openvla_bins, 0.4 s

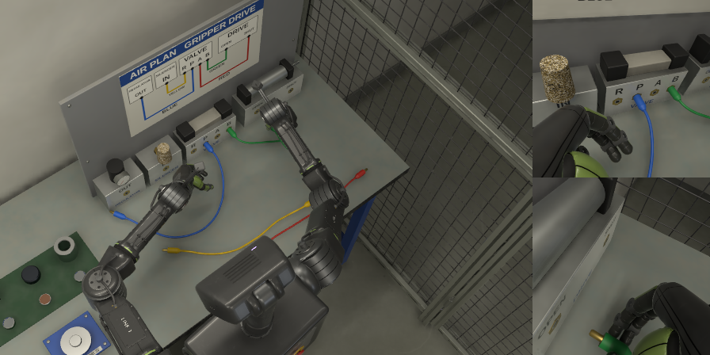R 20 -164 2149, -37 38 85, 77 -38 51, 11, tips 15 34 124, 23 61 125, 6 61 125, -10 43 55, -22 42 50. L -174 10 1958, 57 19 80, 54 65 -54, 30, tips 15 -24 124, 24 -69 125, 6 -69 125, -10 -40 66, -21 -39 60. Base. Camera 1856, 6 -48 -88

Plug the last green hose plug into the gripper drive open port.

114 113 131 126 123 113 0 128 128 128 128 128 128 128 128 128 128 128 128 128 128 128 128 128 128 128 128 128 79 128 128 128 128 128 128 128 128 128 128 128 128 128 128 128 128 128 128
